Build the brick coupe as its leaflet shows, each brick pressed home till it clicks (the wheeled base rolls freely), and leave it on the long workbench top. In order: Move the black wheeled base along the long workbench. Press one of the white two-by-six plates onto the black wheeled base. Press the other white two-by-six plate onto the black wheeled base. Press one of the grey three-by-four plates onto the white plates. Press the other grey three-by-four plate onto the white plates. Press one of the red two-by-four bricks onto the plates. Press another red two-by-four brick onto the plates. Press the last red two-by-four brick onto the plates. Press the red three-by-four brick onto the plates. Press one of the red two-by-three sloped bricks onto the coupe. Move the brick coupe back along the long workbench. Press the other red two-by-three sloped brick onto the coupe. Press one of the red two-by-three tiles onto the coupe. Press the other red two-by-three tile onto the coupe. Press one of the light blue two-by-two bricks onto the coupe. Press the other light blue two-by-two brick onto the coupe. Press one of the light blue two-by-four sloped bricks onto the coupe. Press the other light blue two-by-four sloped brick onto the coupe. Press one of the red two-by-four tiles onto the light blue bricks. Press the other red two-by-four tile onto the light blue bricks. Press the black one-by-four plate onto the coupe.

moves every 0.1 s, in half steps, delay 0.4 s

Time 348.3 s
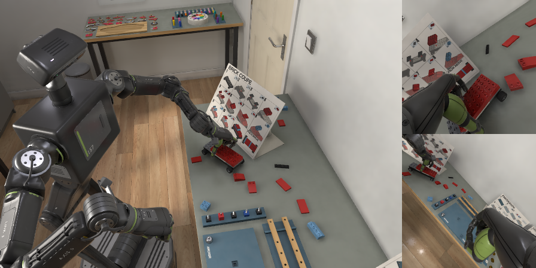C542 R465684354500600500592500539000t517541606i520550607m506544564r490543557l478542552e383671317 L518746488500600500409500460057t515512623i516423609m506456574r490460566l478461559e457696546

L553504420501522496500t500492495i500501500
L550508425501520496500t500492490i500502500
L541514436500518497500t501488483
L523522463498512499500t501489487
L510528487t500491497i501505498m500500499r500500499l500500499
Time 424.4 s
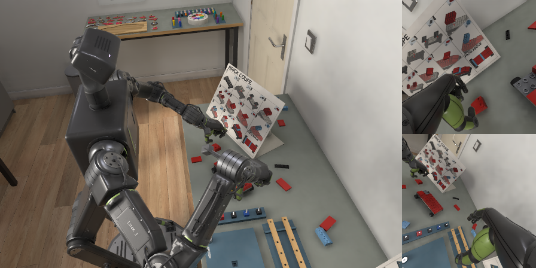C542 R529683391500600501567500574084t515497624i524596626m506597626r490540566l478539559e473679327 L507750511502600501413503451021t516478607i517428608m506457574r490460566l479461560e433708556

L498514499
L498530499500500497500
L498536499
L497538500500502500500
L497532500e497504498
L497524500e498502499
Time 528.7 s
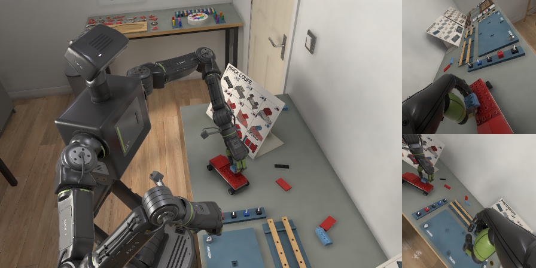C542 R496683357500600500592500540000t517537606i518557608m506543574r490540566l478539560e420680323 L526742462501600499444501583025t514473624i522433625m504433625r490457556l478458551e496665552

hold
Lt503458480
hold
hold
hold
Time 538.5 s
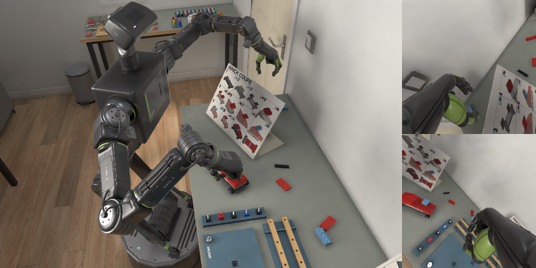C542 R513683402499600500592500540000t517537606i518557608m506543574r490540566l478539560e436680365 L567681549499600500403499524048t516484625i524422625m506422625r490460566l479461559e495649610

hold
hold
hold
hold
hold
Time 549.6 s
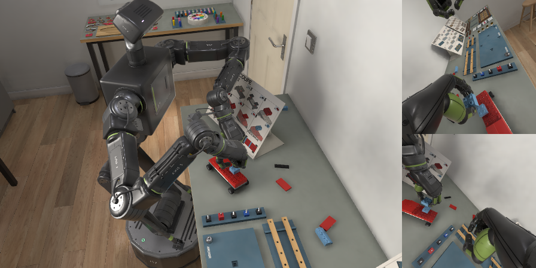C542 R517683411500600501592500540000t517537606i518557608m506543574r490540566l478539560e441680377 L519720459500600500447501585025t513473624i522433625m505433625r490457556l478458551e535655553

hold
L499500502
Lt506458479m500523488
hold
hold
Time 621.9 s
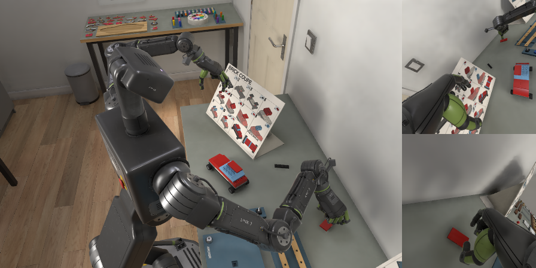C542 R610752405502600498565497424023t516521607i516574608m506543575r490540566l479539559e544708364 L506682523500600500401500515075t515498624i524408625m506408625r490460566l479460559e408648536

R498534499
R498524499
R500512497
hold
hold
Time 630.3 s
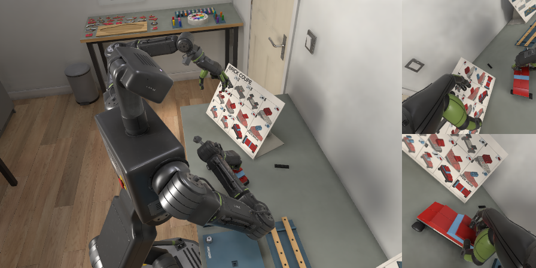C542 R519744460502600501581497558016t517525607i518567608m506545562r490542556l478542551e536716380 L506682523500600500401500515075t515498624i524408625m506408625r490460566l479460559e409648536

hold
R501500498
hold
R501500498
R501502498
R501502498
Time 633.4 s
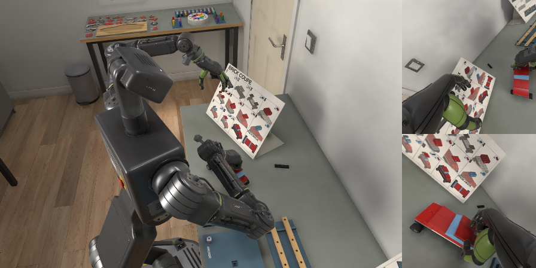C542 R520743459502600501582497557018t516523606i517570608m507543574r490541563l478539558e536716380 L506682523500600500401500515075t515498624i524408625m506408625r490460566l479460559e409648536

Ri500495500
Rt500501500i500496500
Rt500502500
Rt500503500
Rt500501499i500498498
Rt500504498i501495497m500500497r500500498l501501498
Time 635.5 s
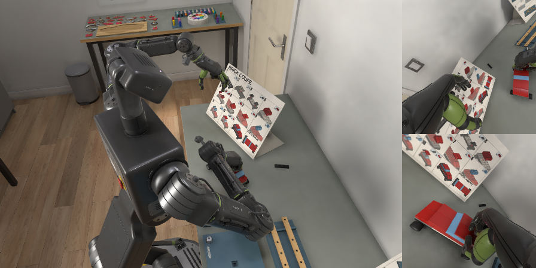C542 R520745459501600501582499557004t517533605i518560606m506544574r490540566l479539560e535716379 L505682523500600500401500515075t515498624i524408625m506408625r490460566l479460559e409648536

hold
hold
Rt500500501
hold
Ri499503502
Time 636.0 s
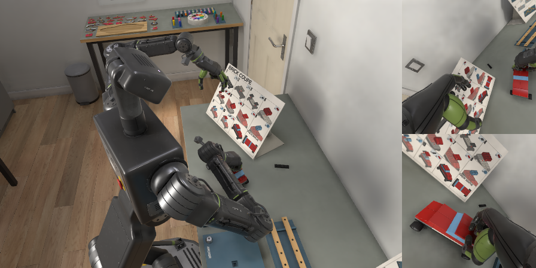C542 R519745459501600502582498557005t517533606i518562608m506544574r490540566l479539560e535717379 L505682522500600500401500515075t515498624i524408625m506408625r490460566l479460559e409648536

Rt501500500
R501506496
hold
R501492496499502502500t499487500i497516501
R501468496499506502500t497477504i496528503
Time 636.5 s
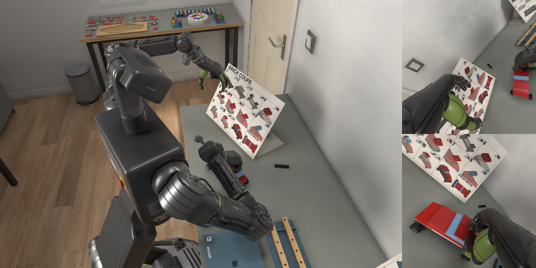C542 R520744460501600502582498557006t517532607i518562609m506544574r490540566l479539560e535717379 L505682523500600500401500515075t515498624i524408625m506408625r490460566l479460559e409648536

R503444500502510501500t498484503
R504436501503512502500t498492502i499506501
R504436501503514502500i501495500e515474534
R510434503506516502500t499500500e552430537
R538430509506520502500e570404530
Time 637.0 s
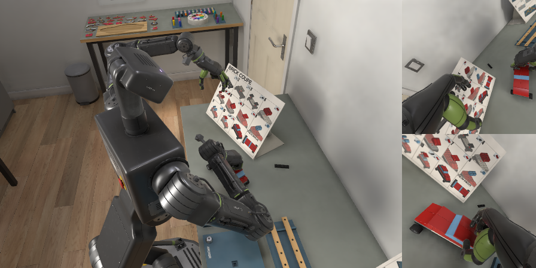C542 R520742459500600502584499555026t517520609i515578611m506544574r490540566l479539560e535716380 L506683523499600500401500515075t515498624i524408625m506408625r490460566l479460559e409648536

R568436514505524504500i500499500e561408516
R588468519506526505500t501500500i500499500e541438496
R599502525508528503500e522474484
R596526525508528503500e506498485
R592538524509526502500e499506492
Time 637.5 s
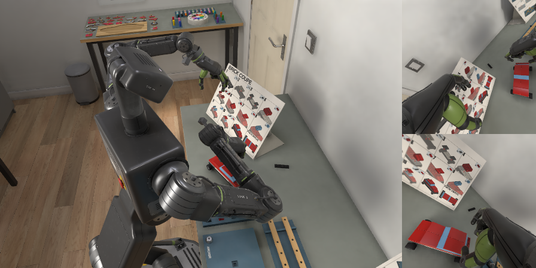C542 R524724462499600507591498542035t515513611i515582612m506544574r490540566l479539560e544703389 L505682523500600500401500515075t515498624i524408625m506408625r490460566l479460559e409648536

R592548524510526500500e495512496
R590552523510528500500e492514504
R589556522510528500500e489514512
R587560521508526499500e486512519
R580560520508524499500e483512525
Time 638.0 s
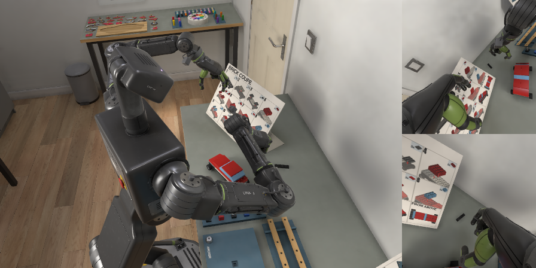C542 R550725469497599513598500517035t516513611i515581612m506544574r490540566l479539560e550695387 L506682523500600500401500515075t515498624i524408625m506408625r490460566l479460559e409648536

R568556519508522499500e483510530
R542554511507516498500e481514521
R516546502
R501528496501502498500
hold
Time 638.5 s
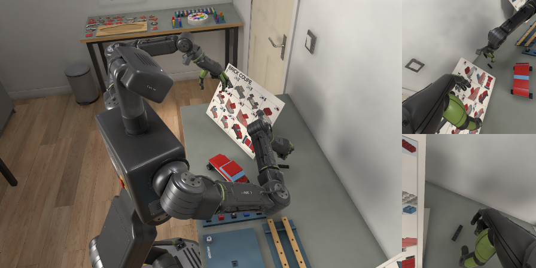C542 R574740476501598521600501492035t516513611i515581612m506544574r490540566l479539560e547698391 L506682523500600500401500515075t515498624i524408625m506408625r490460566l479460559e408648536

hold
hold
hold
R502516501
R503534502501498498500
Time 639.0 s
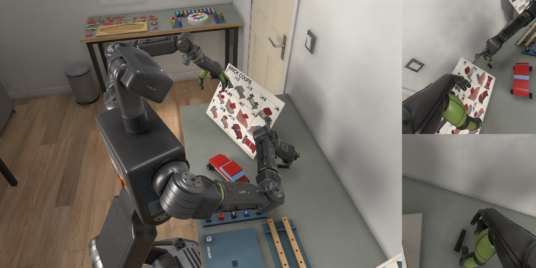C542 R580750478503597524599501484035t516513611i515581612m506544574r490540566l479539560e544701393 L505682523500600500401500515075t515498624i524408625m506408625r490460566l479460559e408648536

R502542501
R500542500
R498538499
R498528499
R498512499
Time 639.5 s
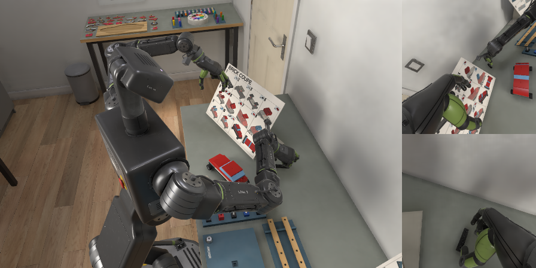C542 R581755478503597524599500485035t516513611i515581612m506544574r490540566l479539560e543702394 L506682523500600500401500515075t515498624i524408625m506408625r490460566l479460559e408648536

hold
hold
R499502494t499499501
R499502492
hold
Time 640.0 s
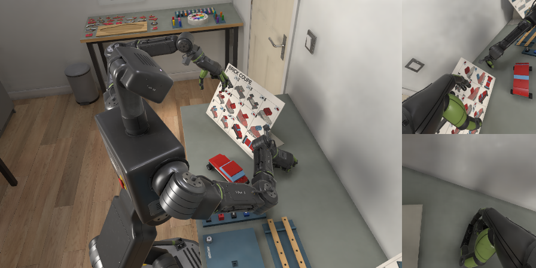C542 R581762479503597524599500486034t516513610i515581612m506544574r490540566l479539560e540705395 L505682523500600500401500515075t515498624i524408625m506408625r490460566l479460559e409648536

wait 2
Rt500504496i501495496
hold
R499500494t499500500i500501500
Rt499501502i500498502m500500499l500500499
Rt499503502i500496501m500500497r500500498l500500498
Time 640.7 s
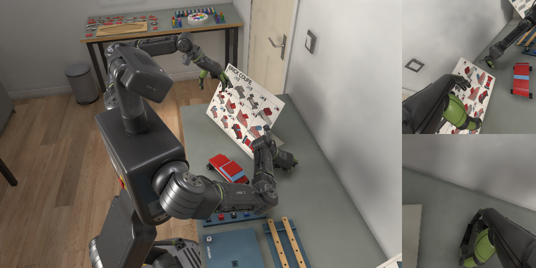C542 R581762479503597524599500485034t516513610i515581611m506544574r490540566l479539560e540705395 L505682523500600500401500515075t515498624i524408625m506408625r490460566l479460559e409648536

Rr500500497l501500497
Rt500503499i501496498m500500497r500500497
R498488496t500503499m500500497r500500497l501501498
R495470496500496500500m500500497l500501498
R483454490501490498500t500504499m500500497r500501498
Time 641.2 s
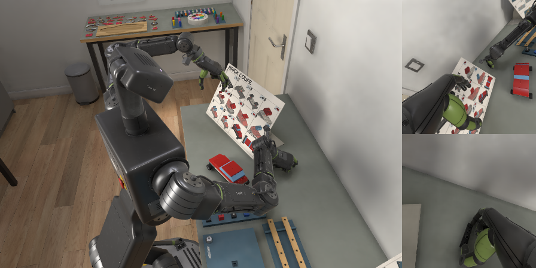C542 R581763478504597524599500485031t516515610i515579610m506544572r490540565l478539558e540705395 L505682523500600500401500515075t515498624i524408625m506408625r490460566l479460559e409648536

R463446477501480498500t500505499i500495499m500500497r500501498l500501498
R444446465500472500500
R433450456500468500500t500507499i500494499m500501497r500501497l500501498e524494433
R428456453499466502500e521492433
R426460452499468502500m500501498r500501497l500501498e516492439
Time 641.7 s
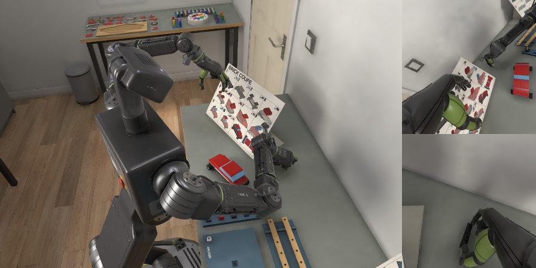C542 R578756477503597524600499491031t516515609i516579609m506544568r490541561l479540555e542704391 L506683523499600500401500515075t515498624i524408625m506408625r490460566l479460559e409648536

R422466454499468502500e511494443
R421466455500466500500e509492449
R419468454500466500500e507492450
R417470450499466502500e505492454
R419478451499468502500e503492457
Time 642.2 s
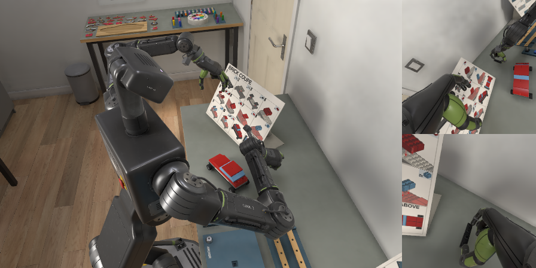C542 R559743465496597524598499520032t516515609i515579610m506545564r490542557l478542552e547703373 L506682523500600500401500515075t515498624i524408625m506408625r490460566l479460559e408648536

R425492456500470503500
R443508467500476503500
R469524481500486500500
R489524492500494500500
R498512496
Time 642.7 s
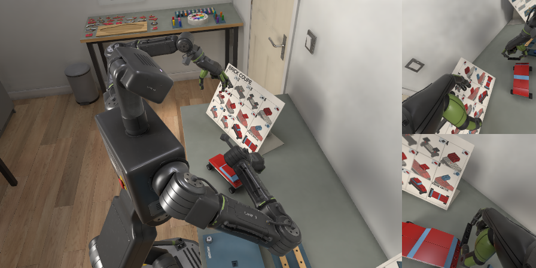C542 R537736453489597522587499549032t516515609i515579610m506545564r490542556l478542551e549701360 L505682523500600500401500515075t515498624i524408625m506408625r490460566l479460559e409648536

hold
hold
hold
hold
R502500497500502503500
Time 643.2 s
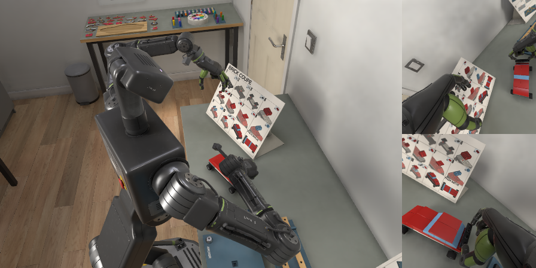C542 R531741449487597520582499557032t516515609i515579610m506545564r490542556l478542551e547703354 L506683523499600500401500515075t515498624i524408625m506408625r490460566l479460559e409648536

R505504496501504506500
R504514498
R501520498t502506499m500500499r499501499l500500499
R498518499
R498512499502500501500
R500506497
hold
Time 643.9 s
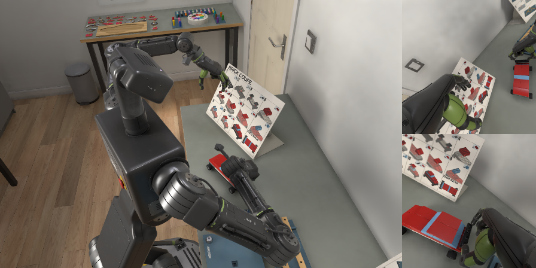C542 R531743449484597521583501556032t516515609i515579610m506545564r490542556l478542551e547703353 L506682523500600500401500515075t515498624i524408625m506408625r490460566l479460559e409648536

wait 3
R500498497500498500500
R500500497500496500500
R500502497
R500502497500498500500
Rt499507498
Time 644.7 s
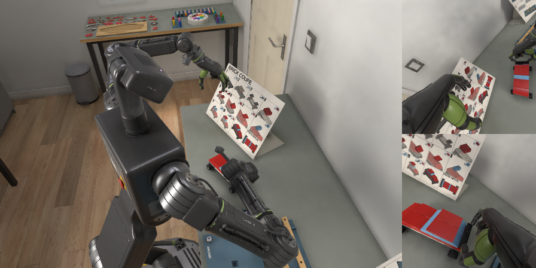C542 R531746449484596521583502556032t517515609i515579610m506545563r490543556l478542550e546705352 L506682523500600500401500515075t515498624i524408625m506408625r490460566l479460559e409648536

hold
R498500499
hold
R498500499
R501500498
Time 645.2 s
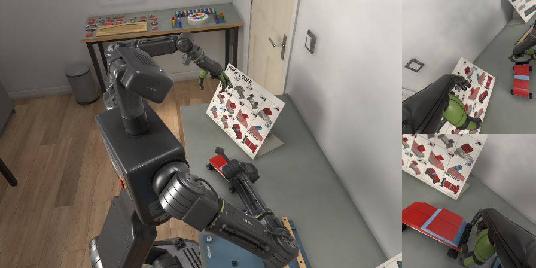C542 R531746449483596521582502557032t517515609i515579610m506545563r490543556l478542550e546704352 L506682523500600500401500515075t515498624i524408625m506408625r490460566l479460559e409648536

hold
R500502497
R500502497
R500498497
hold
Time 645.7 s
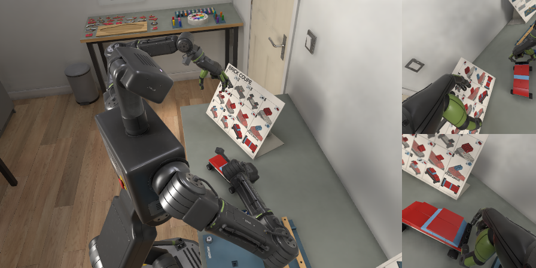C542 R531747449483596521582502558032t516515609i515579610m506545563r490543556l478542550e546705352 L506682523500600500401500515075t515498624i524408625m506408625r490460566l479460559e409648536

hold
hold
hold
hold
hold
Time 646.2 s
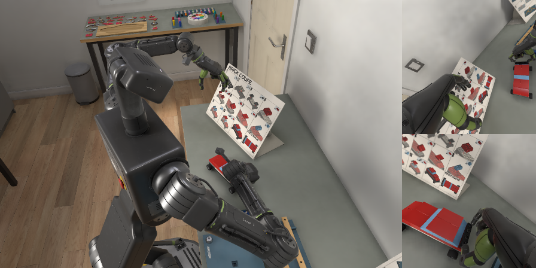C542 R532747449483596521582502557032t516515609i515579610m506545563r490543556l478542550e546705352 L506682523500600500401500515075t515498624i524408625m506408625r490460566l479460559e409648536

R500496497
R500492497
R498494496500502500500
R495496496500504500500
hold
R497500498
R500502497
R500502497
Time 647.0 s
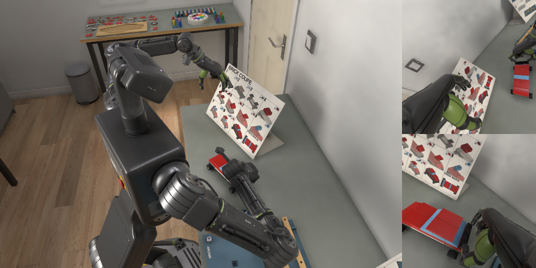C542 R531746449484596521582502557032t516515609i515579610m506545563r490543556l478542550e546705352 L506682523500600500401500515075t515498624i524408625m506408625r490460566l479460559e409648536

hold
R498500499
R498500499
R498502499t502506499
hold
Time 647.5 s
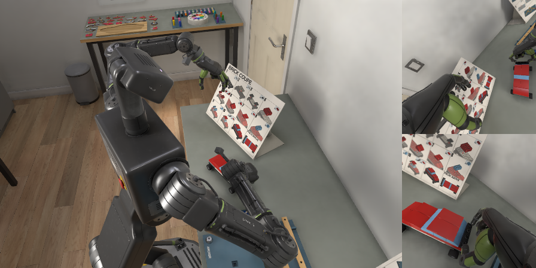C542 R531747449484596521583502556032t516515609i515579610m506545563r490543556l478542550e545705352 L506682523500600500401500515075t515498624i524408625m506408625r490460566l479460559e409648536

R500502497
R500502497
R500498497
hold
hold
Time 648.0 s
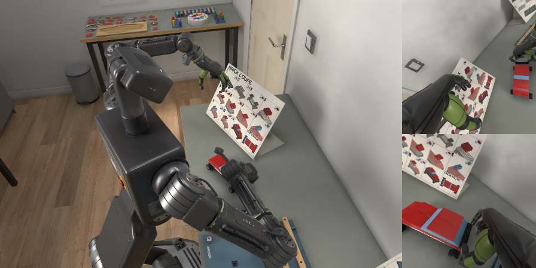C542 R531747449484596521583502556032t517515609i515579610m506545563r490543556l478542550e545706353 L506682523500600500401500515075t515498624i524408625m506408625r490460566l479460559e409648536

hold
hold
hold
Rt500505499i500495499
Rt500502500i500498500
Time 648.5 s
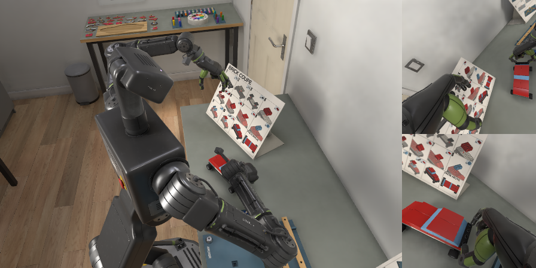C542 R531747449484596521583502556032t517515609i515579610m506545563r490543556l478542550e545706353 L506682523500600500401500515075t515498624i524408625m506408625r490460566l479460559e409648536

Rt500499501i500501501
R500498497t500497504i500503504
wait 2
R500496497m500499502r500499502l500499501
R500486497t499499500m500499506r500498504l500499503
R500474497m500498507r501497505l501498506
R500468497m500499507r500499506l501499504
R500468497t499500500i500501500m500500505
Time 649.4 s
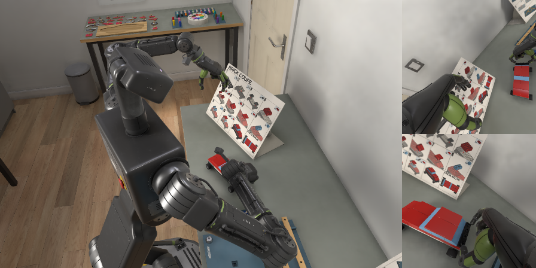C542 R531747449484596521583502556036t517512613i515582614m506545563r490543556l478542550e545706353 L506682523500600500401500515075t515498624i524408625m506408625r490460566l479460559e409648536

R500478497t499500500m500501504r500500504l500500502
Rr500500502
Rm500500501r500500502l500500502
hold
hold
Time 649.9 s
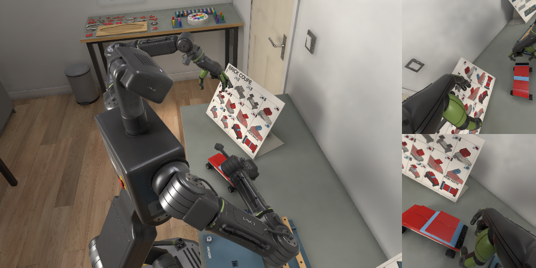C542 R531741449484596521583502556036t516511613i515582614m506543572r490541563l478540556e546704353 L506682523500600500401500515075t515498624i524408625m506408625r490460566l479460559e409648536

Rt500498502i499502503
Rt502492508i499509509
Rt500485510i499517510l501499501
Rt501481507i501515506
Rt501486503i501511501
Rt501492500
Rt499498500
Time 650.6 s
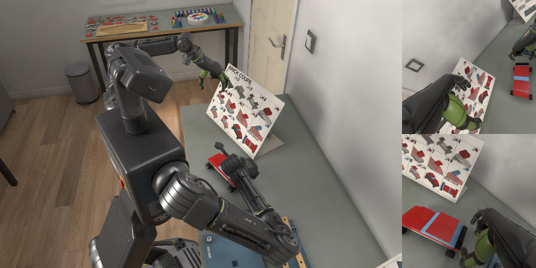C542 R531740449484596521583502556042t516508616i514587618m506544574r490541566l478540558e547704354 L506682523500600500401500515075t515498624i524408625m506408625r490460566l479460559e409648536

hold
Rt498503501i500494502
R497500500495502494500t499515501i500483502
R496500502487502488500t500515501i500485501
R495500504484500485500t500511500i500490499
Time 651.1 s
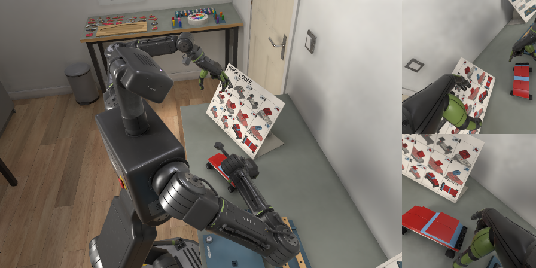C542 R531740449484596521583502556071t516488623i515606624m506544574r490540566l479539559e547704354 L506682523500600500401500515075t515498624i524408625m506408625r490460566l479460559e409648536

R496500505482500484500i500491499
R495500504482500484500t500503498i500488500
R496500505484500485500t500510499i500487500
R496500502488500489500t500512500i500493500
Rt500512500i500495500
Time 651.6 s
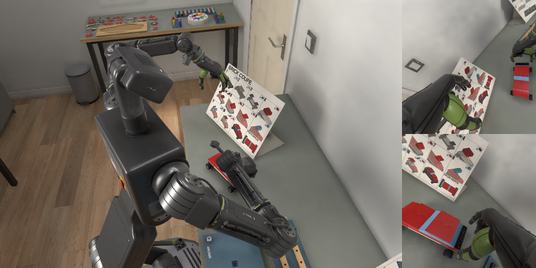C542 R531741450493599512583500555046t515504625i515588625m506544574r490540566l479539559e547704360 L506682523500600500401500515075t515498624i524408625m506408625r490460566l479460559e409648536

Rt500506500i500499500
R500498497t501506500i501490499m500500499r500500499
Rt500501500i500498500m500500501r500500501
Rt500501500m500500501
Rt501517497i502486497m500500499r500500499l500500499
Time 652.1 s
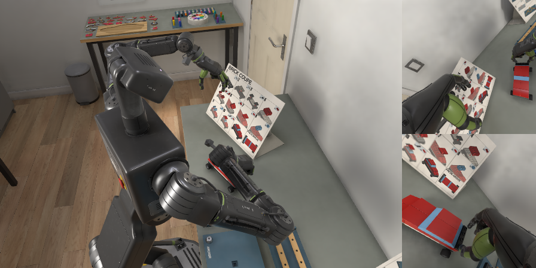C542 R530741451502600501583497555026t515517624i515573625m506543574r490540566l479539559e547705370 L506683523500600500401500515075t515498624i524408625m506408625r490460566l479460559e409648536

Rt500502500i500501500m499500500r500500499l500500501
Rr500499500
Rm500500501r500500501l500500501
hold
hold
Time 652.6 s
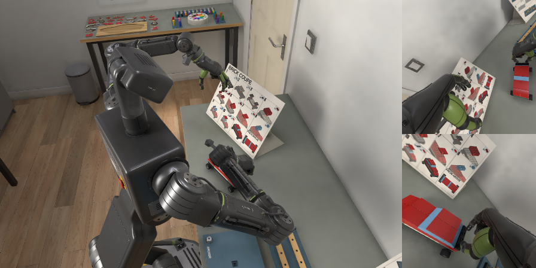C542 R530741451502600501583497555009t516528623i516562624m506543574r490540566l479539559e547705370 L506682523500600500401500515075t515498624i524408625m506408625r490460566l479460559e409648536

R500502497
R498508499e503496500
R498510499e501498498
R500510497e500502497
R500512497t500501500
R500512497
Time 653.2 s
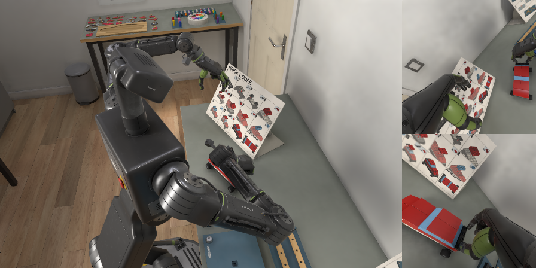C542 R530742451502600501583497556020t515522624i516571625m506543574r490540566l478539560e547705370 L506682523500600500401500515075t515498624i524408625m506408625r490460566l479460559e409648536

R501516496
R499520494t500505499i500499500
R499522494t501510498i501494499m500500498r500500498l501500498
R501498496499500502500t501515497i501488498m500500497r500500497l501500497
Rt502520496i502484496m500500497r500500497
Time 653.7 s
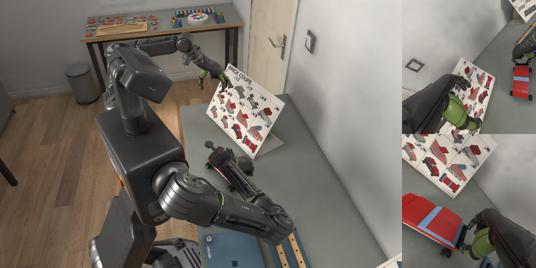C542 R530743451503600502583496556022t515520624i515570625m506543574r490540566l478539560e547705370 L505682523500600500401500515075t515498624i524408625m506408625r490460566l479460559e409648536

R503500500i501488497m500500497r500500497l501500497
Rm500500497r500500497
Rt500502500i500499500m500500497r500500497l501500498
Rm500500497r500500497l500500498
R498490496t498479504i498521504m500500506r500501504l500500504
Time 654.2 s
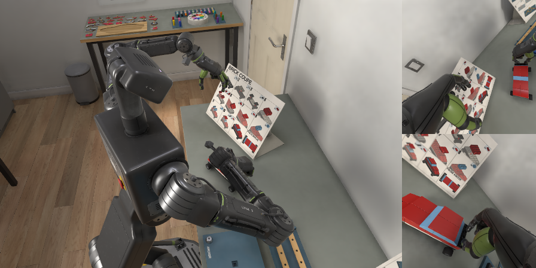C542 R530744451502600502583497556003t516533622i517560623m506543572r490540564l479539558e547705369 L506683523499600500401500515075t515498624i524408625m506408625r490460566l479460559e409648536

R498474496l500501504
R495454494l500500503
R486436489r500500502l500500502
R479424484e513476525
R474414481e515470534
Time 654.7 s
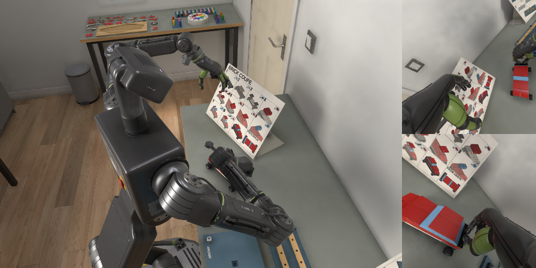C542 R530743451502600502583497556002t516535622i517560623m506543569r490540561l479539555e547705369 L505682523500600500401500515075t515498624i524408625m506408625r490460566l479460559e409648536

R473416479e523454540
R472424481e537418543
R473444482e538404536
R479482484497500500500e521440519
R486508489e508478506
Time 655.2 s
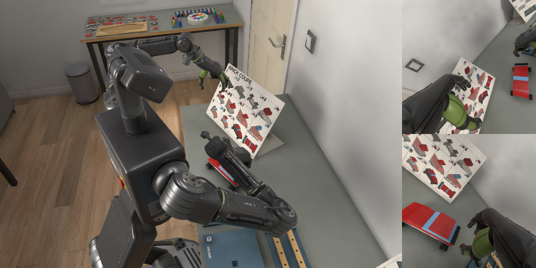C542 R526726448502600502583497556026t514518624i515575625m506543574r490540566l479539560e550700375 L506682523500600500401500515075t515498624i524408625m506408625r490460566l479460559e409648536

Re502498501
R498502496
R500500497
hold
hold
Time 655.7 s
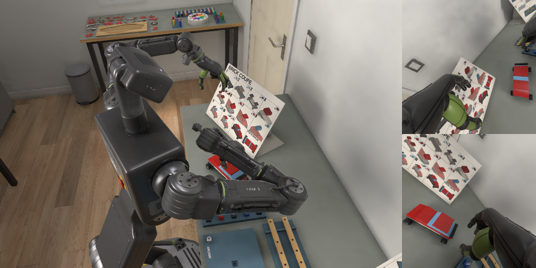C542 R520716444502600501583497556026t514518624i515576625m506543574r490540566l479539560e556684382 L506683523500600500401500515075t515498624i524408625m506408625r490460566l479460559e409648536

hold
hold
hold
hold
hold
